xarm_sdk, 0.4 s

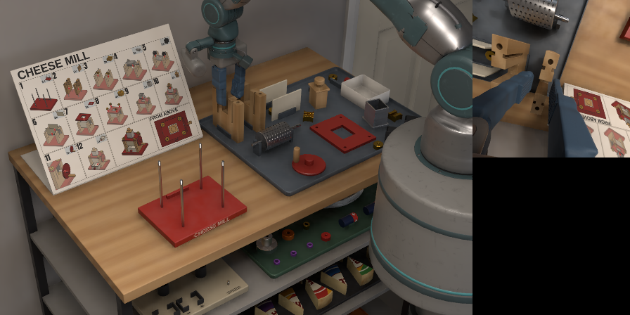R 658 148 112, 0 0 -100, -4 100 0, 33. Base. Camera -759 1073 1165, 67 -46 -59, -56 -83 1
arm.set_servo_cartesian([658.2, 147.8, 111.7, -179.8, -0.2, -177.8])
arm.set_gripper_position(309)
base.move(0.0, 0.0, 0.0)

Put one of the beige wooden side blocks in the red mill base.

arm.set_servo_cartesian([658.3, 147.6, 80.8, -179.9, -0.1, -177.8])
base.move(0.0, -0.2, 0.0)
